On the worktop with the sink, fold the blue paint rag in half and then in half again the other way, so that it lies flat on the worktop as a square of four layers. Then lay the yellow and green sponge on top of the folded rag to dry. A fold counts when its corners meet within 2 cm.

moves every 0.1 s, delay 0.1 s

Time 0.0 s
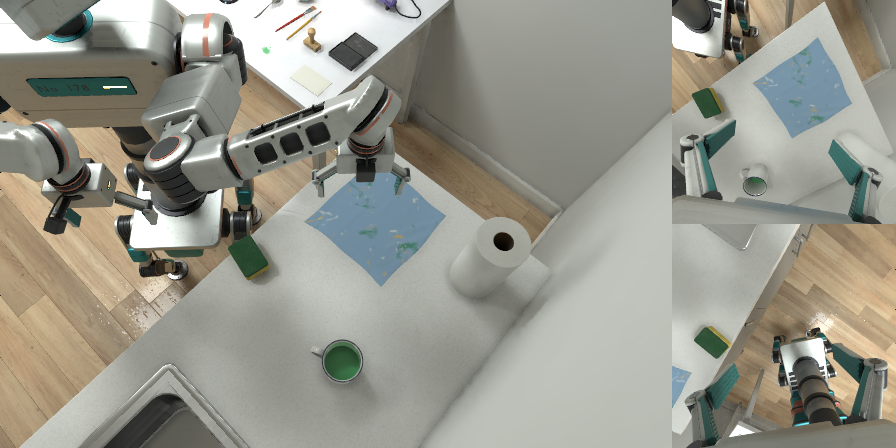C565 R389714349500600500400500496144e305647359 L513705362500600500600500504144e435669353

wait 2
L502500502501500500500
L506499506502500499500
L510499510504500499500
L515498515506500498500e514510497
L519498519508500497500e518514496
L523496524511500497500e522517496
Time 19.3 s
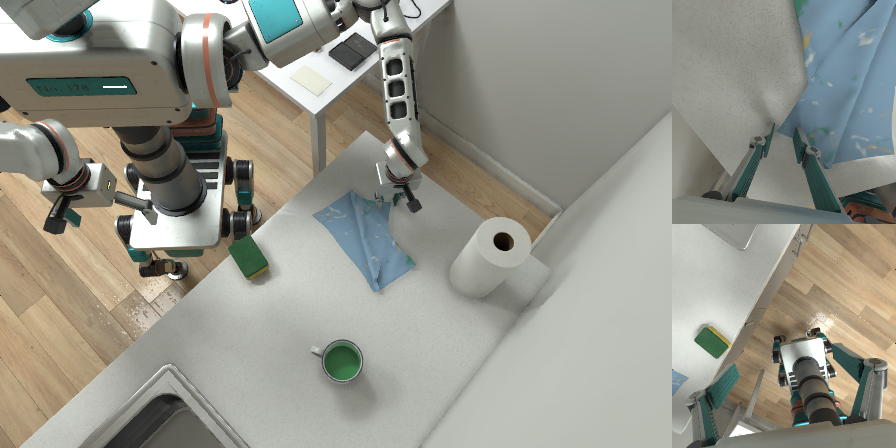C565 R388714349500600500400500496144e305647359 L536764387498600509402500482034e521666457

L500502500500499500500
hold
hold
L499502500500500500493
L497502499500500500487
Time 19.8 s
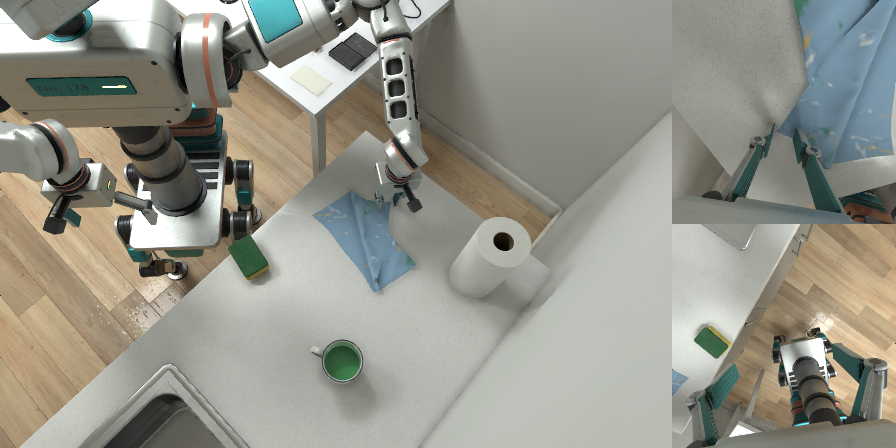C565 R388714349500600500400500496144e305647359 L536764387498600508402499481034e521666457

L495502499
L495502499500500499492
L494502499
L495502499500500500495
L495502499
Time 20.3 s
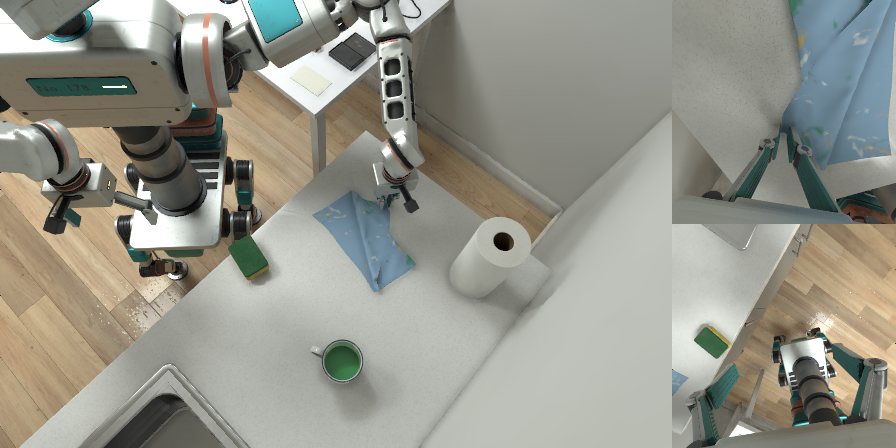C565 R388714349500600500400500496144e305647359 L534765386498600508402500481009e521666457

L495502499
hold
hold
hold
L499502500501500500495
Le501504500
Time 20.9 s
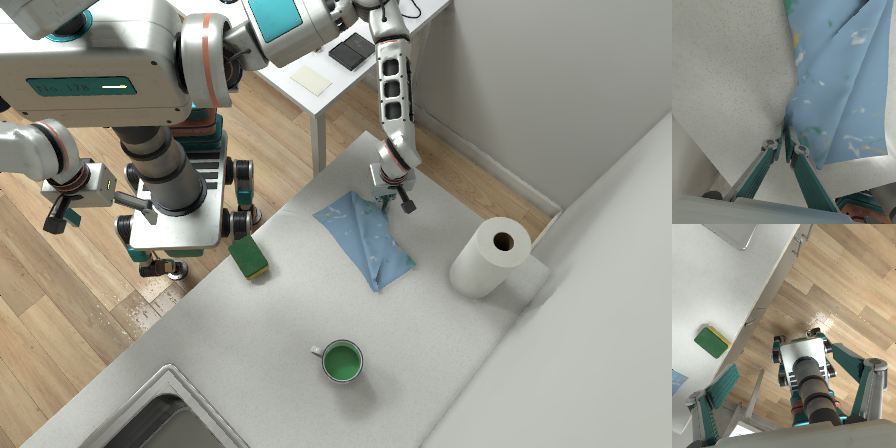C565 R388714349500600500400500496144e305647359 L533765386498600508402500481007e521666457

hold
hold
L499500500
L497491500
L493480499500500499500
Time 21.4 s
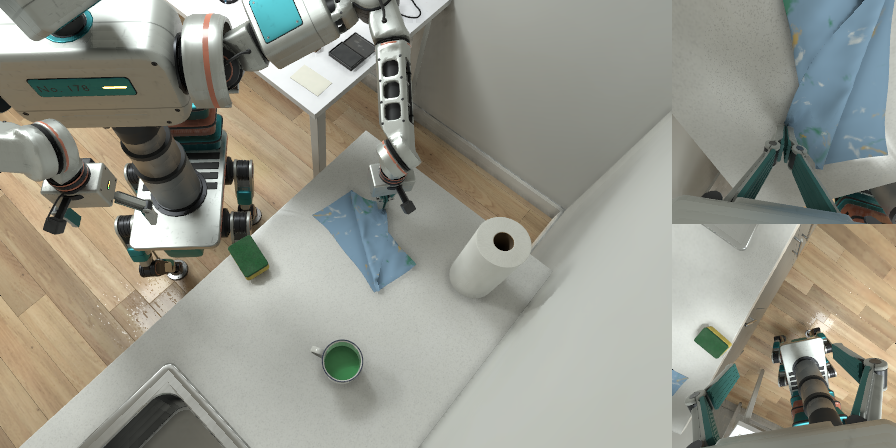C565 R388714349500600500400500496144e305647359 L533765386498600509402500481001e521667457

L486467497501500494500
L478460495502500488500
L469461493504500484500
L463466492504500481500e496483485
L457475491504500481500e500489475
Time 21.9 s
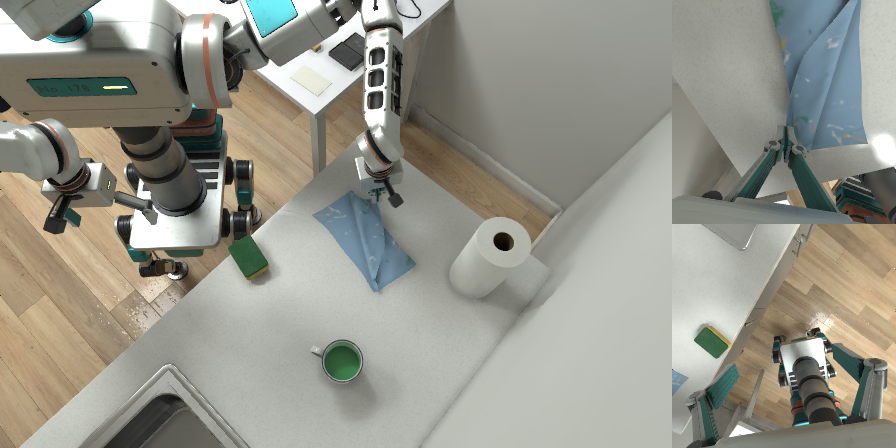C565 R388714349500600500400500496144e305647359 L526753385509599510402511481001e519660458

L454483490504500481500e504494464
L455492491504500482500e506499453
L459500491503500484500e508507450
L472503494502500490500e506510463
hold
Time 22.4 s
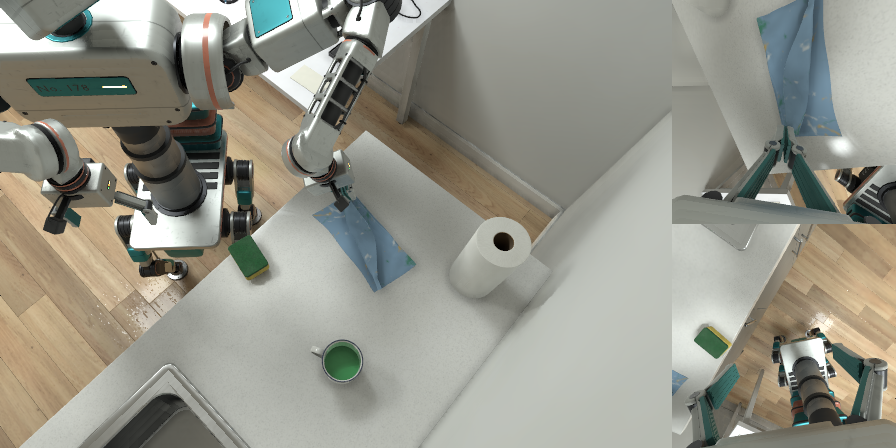C565 R388714349500600500400500496144e305647359 L506746381538591516410540483000e520659439

hold
hold
hold
hold
hold
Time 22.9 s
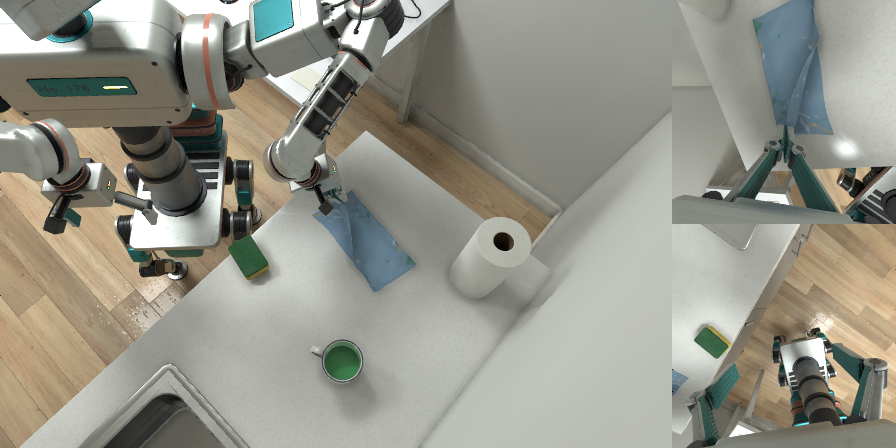C565 R388714349500600500400500496144e305647359 L504746380539590516411542483000e520660437

hold
hold
hold
hold
hold
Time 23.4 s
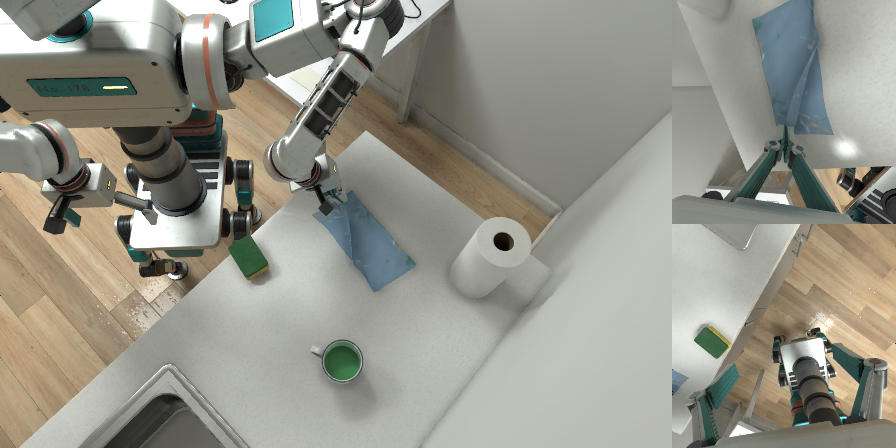C565 R388714349500600500400500496144e305647359 L504746380539591516411542483000e520660438

hold
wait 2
L492506498501500496500
L484512497502500493500
L478519495502500490500e491492446
L477522494502500489500e483485437
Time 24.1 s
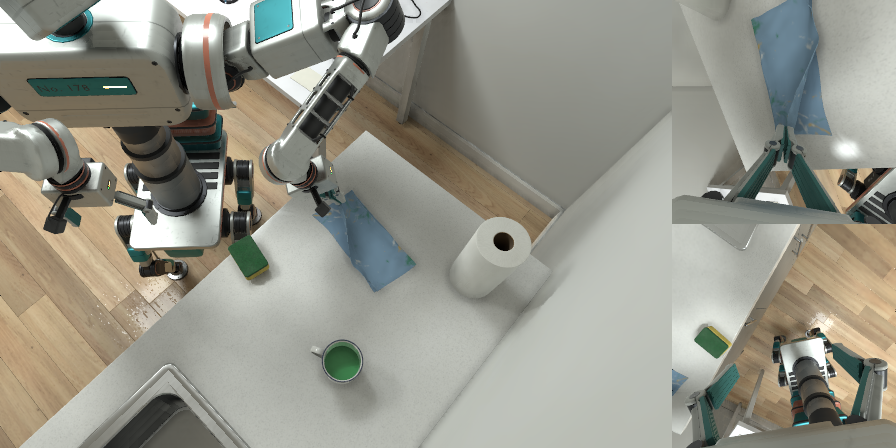C565 R389714349500600500400500496144e305647359 L502748380542589517412545483000e520660433

L476523495502500488500e475483430
L477525496502501488500e472490428
L479524495502501489500
L483522496501500492500
L487517497500500495500
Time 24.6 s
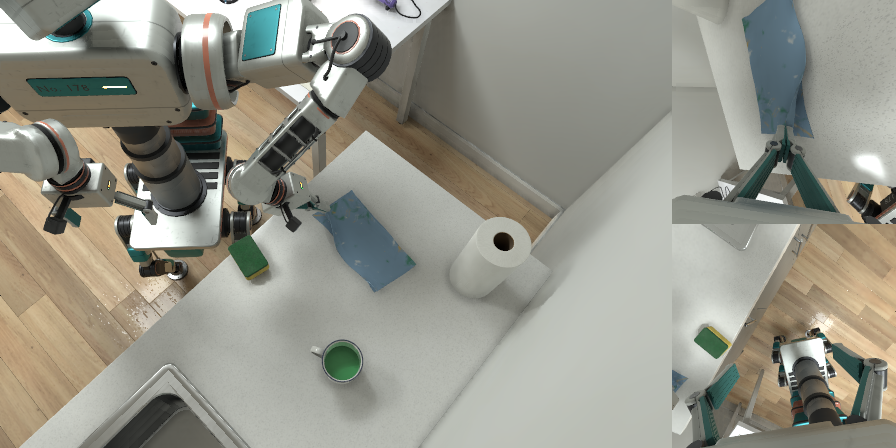C565 R388714349500600500400500496144e305647359 L493757378558579520422561485000e510655404

L492510499500500498500
hold
hold
L500501500
hold
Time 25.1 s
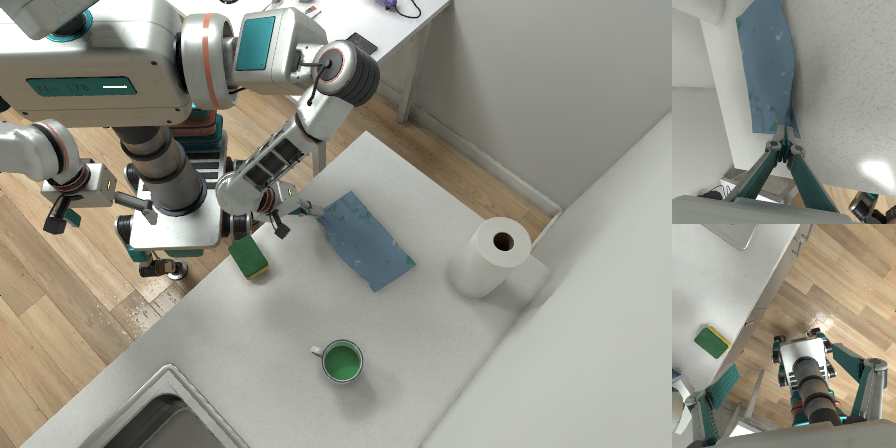C565 R388714349500600500400500496144e305647359 L490761377562576521425565486000e505657394

hold
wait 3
L500499500500500500517
L499498499
L497497499
L496495498500500500522
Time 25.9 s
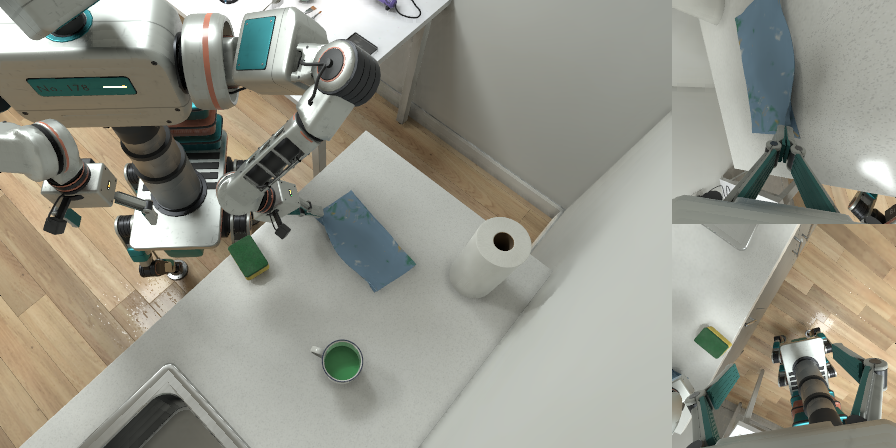C565 R388714349500600500400500496144e305647359 L489761377561576521425564486010e506656394

L493491497
L490487497500500501503
L489484498499500504500
L491482499498500509507
L496480502497500514500
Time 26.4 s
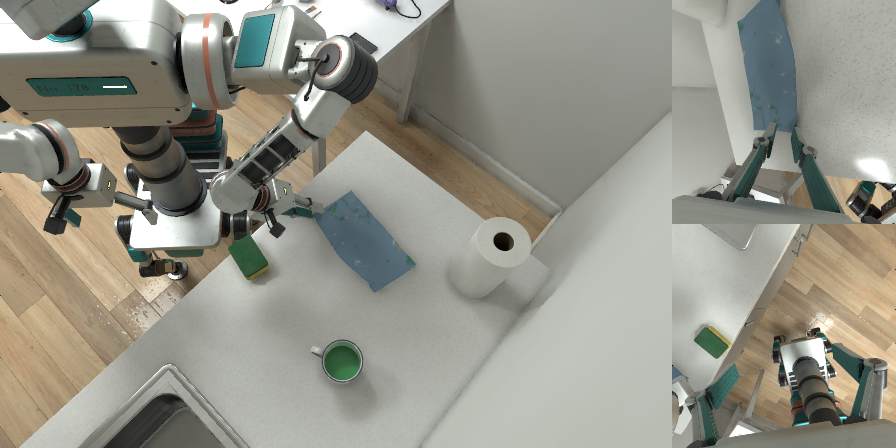C565 R388714349500600500400500496144e305647359 L486757376560578520423562485031e506653398

L500480504497501518500
L502484506499508517500
L504489506500515514500e525516556
L506493506501520511500
L508495506502521509500
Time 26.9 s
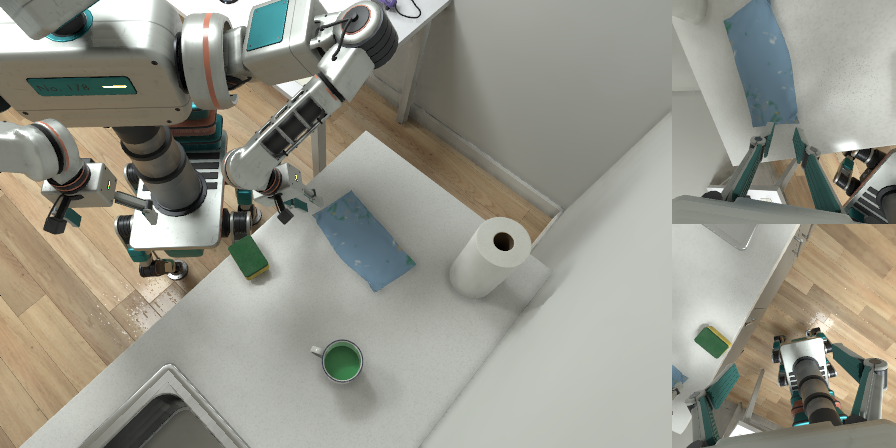C565 R388714349500600500400500496144e305647359 L486750378543589514411544490034e516656418

L511497507502522508500
L512498507502523508503
L513499508502523509500
L514499509502523509500
L515500510501522509500
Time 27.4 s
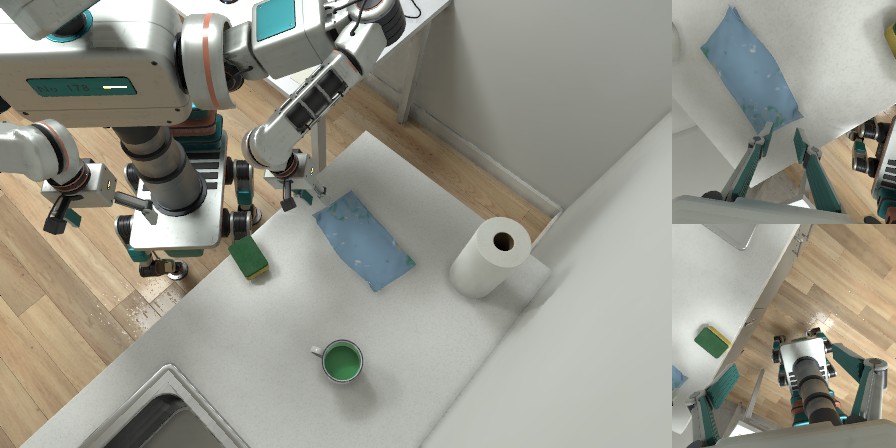C565 R388714349500600500400500496144e305647359 L490749381533594504407531521037e522663439

L515500510501522508500
L515500510501522509500
L515500510502522509500
L515500510502523509500
L515500510501523509500
